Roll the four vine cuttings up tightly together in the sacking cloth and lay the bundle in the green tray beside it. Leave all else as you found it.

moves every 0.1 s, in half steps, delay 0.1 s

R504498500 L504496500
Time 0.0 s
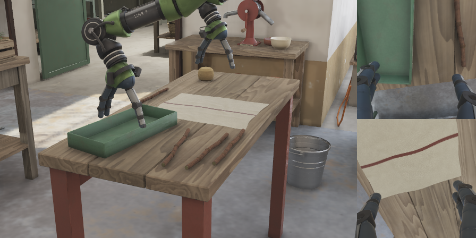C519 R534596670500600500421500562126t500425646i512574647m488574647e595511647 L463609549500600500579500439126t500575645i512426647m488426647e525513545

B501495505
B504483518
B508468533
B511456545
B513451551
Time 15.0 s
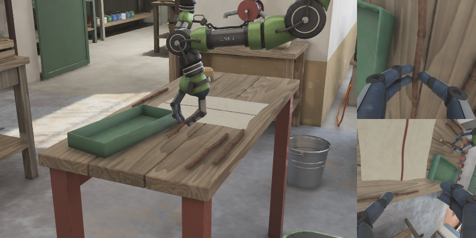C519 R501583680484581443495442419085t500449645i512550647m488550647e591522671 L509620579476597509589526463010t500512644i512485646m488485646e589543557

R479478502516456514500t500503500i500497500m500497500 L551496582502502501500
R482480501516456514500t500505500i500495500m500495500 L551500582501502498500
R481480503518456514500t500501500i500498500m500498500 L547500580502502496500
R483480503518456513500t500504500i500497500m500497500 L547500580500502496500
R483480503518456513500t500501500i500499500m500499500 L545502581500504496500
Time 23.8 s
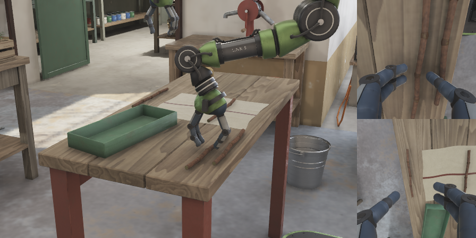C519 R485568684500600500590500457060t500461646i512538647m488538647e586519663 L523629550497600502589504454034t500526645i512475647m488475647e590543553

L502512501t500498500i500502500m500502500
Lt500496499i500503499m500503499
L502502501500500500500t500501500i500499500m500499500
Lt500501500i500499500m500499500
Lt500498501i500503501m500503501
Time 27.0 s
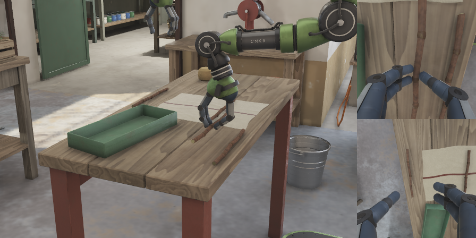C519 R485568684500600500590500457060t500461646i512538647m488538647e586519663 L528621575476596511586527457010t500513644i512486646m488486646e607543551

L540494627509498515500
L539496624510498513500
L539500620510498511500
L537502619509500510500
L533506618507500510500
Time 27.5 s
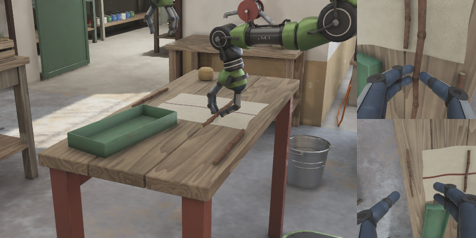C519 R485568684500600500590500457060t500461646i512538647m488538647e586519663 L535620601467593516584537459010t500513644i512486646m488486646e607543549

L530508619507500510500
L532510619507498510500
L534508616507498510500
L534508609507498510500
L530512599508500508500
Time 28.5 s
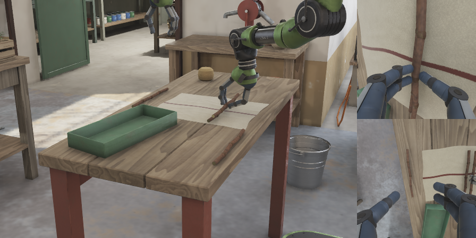C519 R485568684500600500590500457060t500461646i512538647m488538647e586519663 L545627639455587521579549463010t500513644i512486646m488486646e596543562

L505504504
hold
hold
hold
L499502497
L497506497502502501500
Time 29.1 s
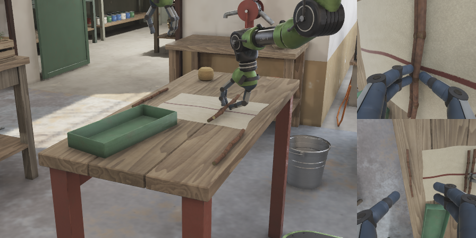C519 R485568684500600500590500457060t500461646i512538647m488538647e586519663 L545628639455587521579550463010t500513644i512486646m488486646e596543562

L497508497
L497506497t500495498i500505498m500505498
L499502497499500502500t500498500i500502500m500502500
L501498498t500501500i500499500m500499500
L505496498t500502500i500498500m500498500
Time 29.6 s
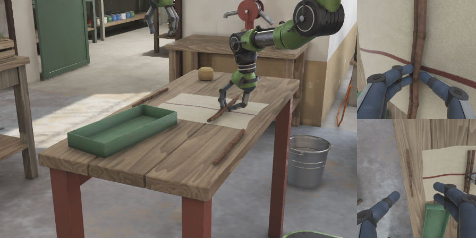C519 R485568684500600500590500457060t500461646i512538647m488538647e586519663 L544629639455586522578550463011t500514644i512486646m488485646e596543562

L507494499t500503500i500496500m500496500
Lt500504500i500495500m500495500
Lt500505500i500495500m500495500
Lt500505501i500496500
Lt500504501
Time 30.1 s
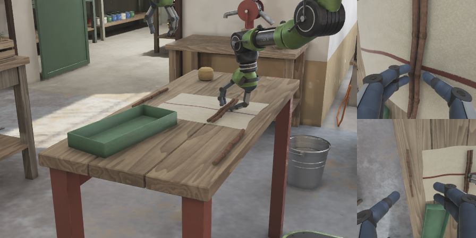C519 R485568684500600500590500457060t500461646i512538647m488538647e586519663 L545628639455586522578550463025t500521645i512479646m488479646e596543562

Lt500503501
Lm500499501
hold
Lm500499500
L502498496
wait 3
L505482494500500496500t500503500i500497500m500498500
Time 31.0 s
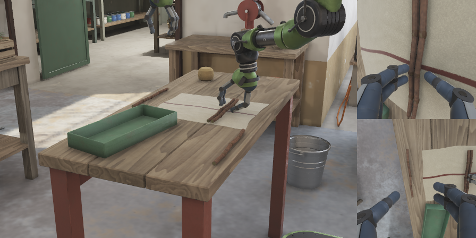C519 R485568684500600500590500457060t500461646i512538647m488538647e586519663 L545628638455586522578550463027t500523645i512479646m488478646e596543562

L508466486497500492500t500504500i500496500m500497500
L512462473496500489500
L512468457494500489500
L509476436494498489500
L503480414494498489500
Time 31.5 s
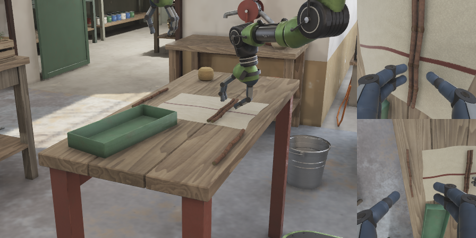C519 R485568684500600500590500457060t500461646i512538647m488538647e586519663 L547622632461590519581544462034t500526645i512475646m488475646e599543557

L494484395494498489500
L485488382495498491500
L479492375495498491500
L477496374493498490500
L481498376493498490500
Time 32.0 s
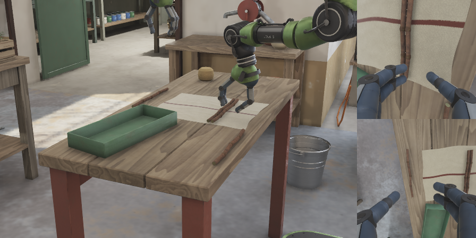C519 R485568684500600500590500457060t500461646i512538647m488538647e586519663 L544620609468593516585536462034t500526645i512475646m488475646e607543547

L485498377494500489500
L486500373494500489500
L490502371492498488500
L489504372491498490500
L490508375491498490500
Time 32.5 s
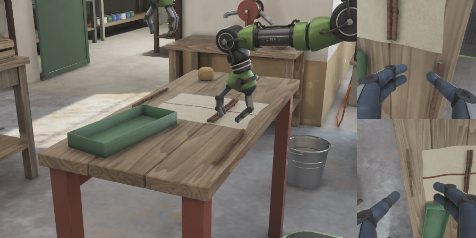C519 R485568684500600500590500457060t500461646i512538647m488538647e586519663 L541620583476596513588527461034t500526645i512475646m488475646e615542546

L488510383492498488500
L487514391492498488500
L488516409491498485500
L486518428489500484500
L488522449489500484500
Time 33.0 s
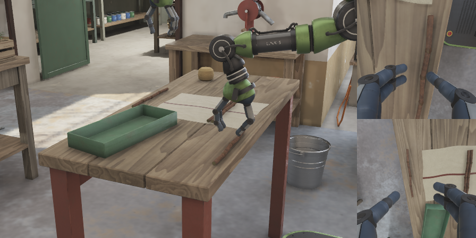C519 R485568684500600500590500457060t500461646i512538647m488538647e586519663 L539623562485599508590517461034t500526645i512475646m488475646e614543551

L491524465489500484500
L496518481
L498508490496500494500
hold
hold
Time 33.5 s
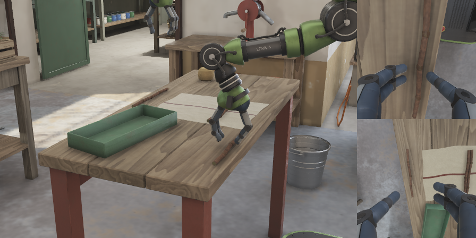C519 R485568684500600500590500457060t500461646i512538647m488538647e586519663 L538627557493600504591508460034t500526645i512475646m488475646e608543552

hold
hold
L504508502499500497500
L506516501497500497500
L506520501495498496500t500497500i500502500m500502500
L506518501495498496500m500503500
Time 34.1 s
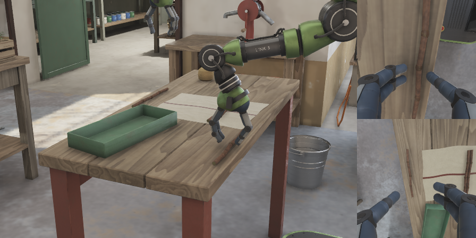C519 R485568684500600500590500457060t500461646i512538647m488538647e586519663 L539629557494600503591506460034t500526645i512475646m488475646e607543552

L504512502i500501500m500502500
L504508502499500497500t500494498i500504499m500505499
Lt500499500i500501500m500501500
Lt500496499i500503499m500503499
Lt500501501i500500501m500500501
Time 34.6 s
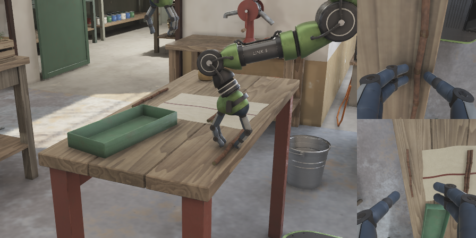C519 R485568684500600500590500457060t500461646i512538647m488538647e586519663 L539631557496600502592504460026t500521645i512478646m488479646e605544552

Lt500498501i500502501m500502501
Lt500499501i500503501m500502501
L502500501t500498500i500502500m500502500
Lt500493498i500505498m500506498
L500502500t500496500i500504500m500504500
Lt500499500i500501500m500502500
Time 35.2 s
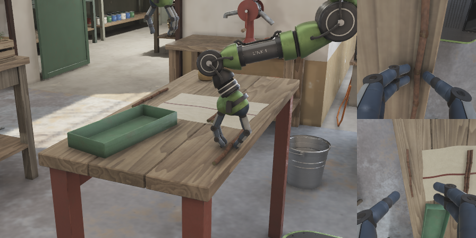C519 R485568684500600500590500457060t500461646i512538647m488538647e586519663 L539631557496600502592504460017t500517645i512482646m488483646e605544552

L502500501t500497499i500503499m500503499
Lt500492497i500507498m500507498
Lt500491497i500508498m500508498
hold
hold
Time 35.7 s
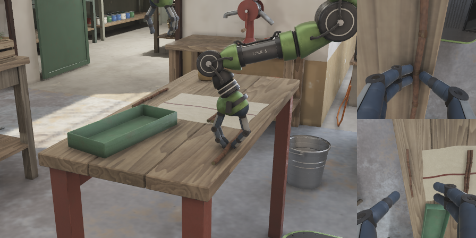C519 R485568684500600500590500457060t500461646i512538647m488538647e586519663 L539631557496600502592504460010t500513644i512486645m488487646e605544552

Lt500493497i500506498
Lm500507497
hold
hold
L501488503504500506500
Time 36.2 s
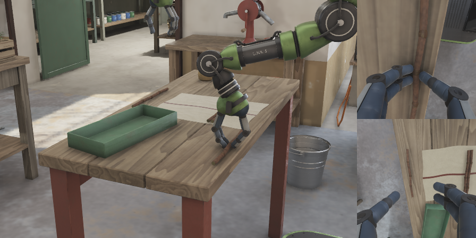C519 R485568684500600500590500457060t500461646i512538647m488538647e586519663 L539631557496600502592504460010t500513644i512486646m488487646e605544552

L502476505506500511500
L502468514507500518500
L505466524508500521500
L506468546508502521500
L509470569509502519500
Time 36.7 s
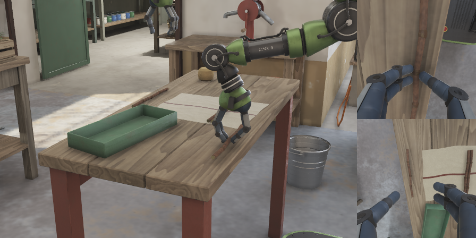C519 R485568684500600500590500457060t500461646i512538647m488538647e586519663 L539626560487599506591515461010t500513644i512486646m488487646e613543551

L513476593508502517500
L517480610509502515500
L522484623509500515500
L522484632509500515500
L522488632509502515500
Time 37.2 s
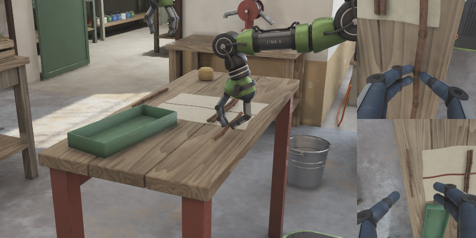C519 R485568684500600500590500457060t500461646i512538647m488538647e586519663 L541622583474596511588528461010t500513644i512486646m488487646e615542546

L519490629509502515500
L520496623510502513500
L519498620508502512500
L518502617509502510500
L518506617509502510500
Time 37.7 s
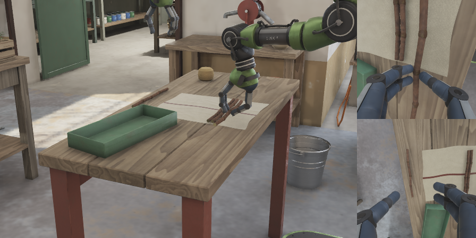C519 R485568684500600500590500457060t500461646i512538647m488538647e586519663 L544621609465592515584539461010t500513644i512486646m488487646e607543546

L518508617509502510500
L519510614506502511500
L521514601506502511500
L523518587507502510500
L520526568506500507500
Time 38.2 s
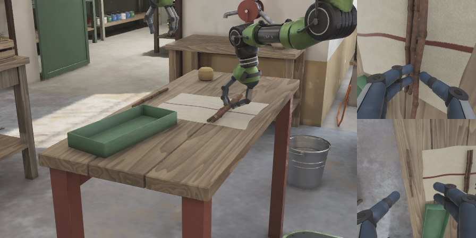C519 R485568684500600500590500457060t500461646i512538647m488538647e586519663 L547624631457588519580547462010t500513644i512486646m488487646e600544555

L515530550506500507500
L511524529
L505512513
hold
hold
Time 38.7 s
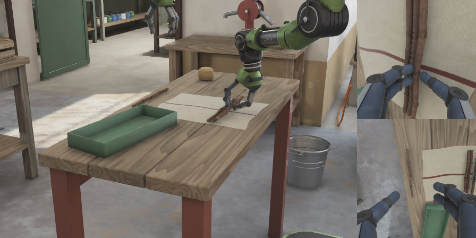C519 R485568684500600500590500457060t500461646i512538647m488538647e586519663 L548628637455587521579550463010t500513644i512486646m488487646e598543560

hold
L500502500
L498504499
L498506499
L498506499t500495498i500505498m500505498
L501504498t500498500i500502500m500502500
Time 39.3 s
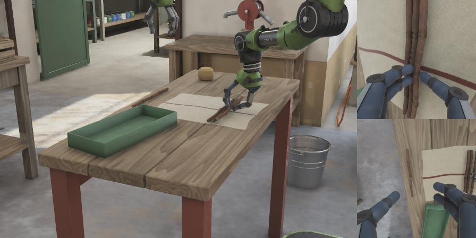C519 R485568684500600500590500457060t500461646i512538647m488538647e586519663 L548629638455587521579550463010t500513644i512486646m488487646e597543560

L503500497t500501500i500499500m500499500
L505494498t500502500i500498500m500498500
L506492496t500503500i500496500m500497500
Lt500504500i500495500m500496500
Lt500505500m500494500
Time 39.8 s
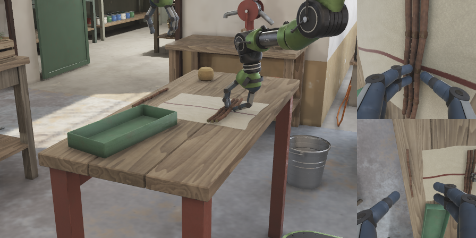C519 R485568684500600500590500457060t500461646i512538647m488538647e586519663 L548628637455587521579550463015t500516644i512483646m488484646e598543559

Lt500505501i500496501
Lt500504501m500496500
hold
hold
L507478499t500503501i500498500m500498501
L511458496500502500500t500501501i500499500m500499501
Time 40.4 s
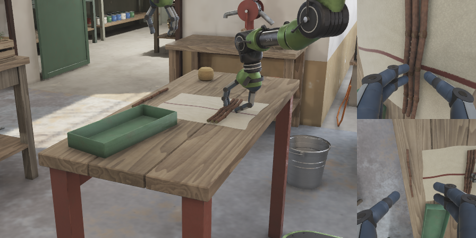C519 R485568684500600500590500457060t500461646i512538647m488538647e586519663 L548628637455587521579550463027t500523645i512478647m488478646e598543559

L510454491504510502500t500501500i500499500
L507462485506520505500
L503472479510532507500
L500478476513540510500
L498480475513544510500
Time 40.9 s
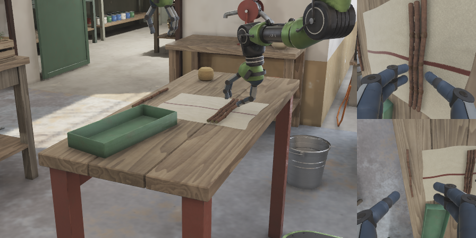C519 R485568684500600500590500457060t500461646i512538647m488538647e586519663 L549620635456584532571554454029t500524645i512478647m488477647e602544551

L496480474514546513500
L498480475512548512500
L498480475511548514500
L498480475511548516500
L498478475509548515500t500501500i500499500m500499500
